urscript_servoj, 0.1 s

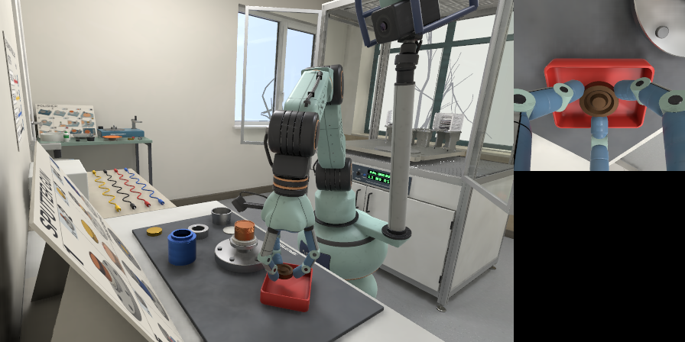R joints -33 25 78 -7 68 -155, 460 291 53, 0 -1 -100, -98 -17 1, 34, tips 0 -25 145, 21 12 146, -22 13 146. Torso joints 149. Base. Camera 811 653 351, -59 -77 -23, -80 60 5
servoj([-0.5774, 0.4368, 1.3572, -0.1238, 1.1926, -2.7014])
rq_move(194)
set_thumb([0.000, -0.025, 0.145])
set_index([0.021, 0.012, 0.146])
set_middle([-0.022, 0.013, 0.146])
set_torso([0.149])
set_base([0.000, 0.000, 0.0000])

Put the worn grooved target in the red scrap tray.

servoj([-0.5736, 0.4533, 1.3885, -0.1257, 1.1434, -2.6986])
rq_move(220)
set_thumb([0.000, -0.021, 0.144])
set_index([0.016, 0.009, 0.143])
set_middle([-0.016, 0.010, 0.144])
